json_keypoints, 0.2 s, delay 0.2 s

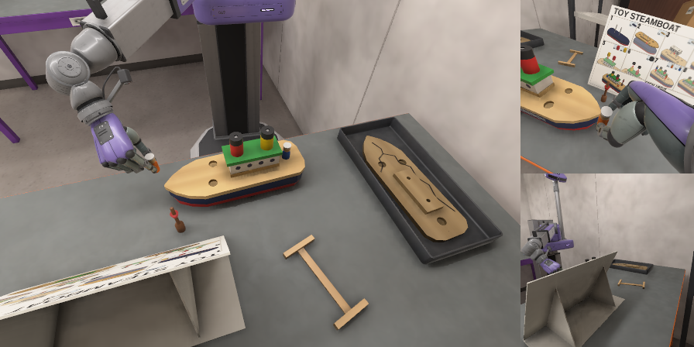R 675 -251 105, -6 41 -91, 99 13 0, 1, tips 15 31 121, 16 61 122, 7 32 70, -8 28 65, -17 31 56. Base. Camera 1102 -80 574, -61 11 -79, 17 99 1
{"arm": {"points": [681.6, -300.4, 214.0, 664.3, -252.1, 105.0, 685.1, -249.3, 104.9], "thumb": [15.4, 30.5, 121.2], "index": [16.2, 60.6, 121.9], "middle": [7.1, 32.4, 70.0], "ring": [-8.3, 28.1, 65.0], "little": [-16.9, 30.7, 56.3]}, "base": [0.0, 0.0, 0.000]}

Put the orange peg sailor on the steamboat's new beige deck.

{"arm": {"points": [669.2, -199.2, 229.2, 652.3, -150.3, 120.4, 672.1, -147.7, 120.4], "thumb": [16.5, 41.7, 117.3], "index": [18.1, 49.5, 118.9], "middle": [7.1, 31.9, 70.3], "ring": [-8.4, 28.3, 63.4], "little": [-16.6, 30.6, 56.8]}, "base": [-0.1, 0.0, 0.000]}
